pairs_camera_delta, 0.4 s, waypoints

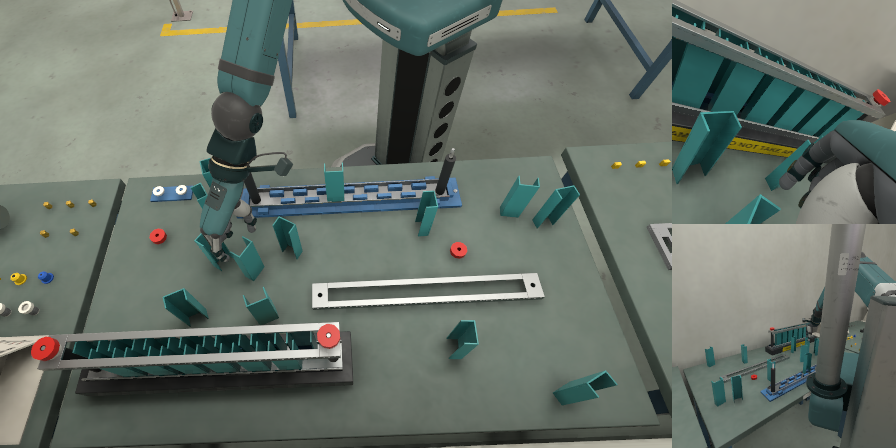R -183 33 722, 11 54 83, -58 72 -39, 39, tips 15 10 124, 15 83 126, 7 44 75. Base. Camera 773, -4 -50 -86

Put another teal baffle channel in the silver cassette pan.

position x=+1 y=+14 z=+22 rotation rx=-0.4 ry=+0.3 rz=+0.3 grip=-1 thumb thumb_x=+0 thumb_y=+1 thumb_z=+0 index index_x=+0 index_y=+0 index_z=+0 middle middle_x=+0 middle_y=+0 middle_z=+0 | base forward=+0 left=+0 turn_left=+0.0
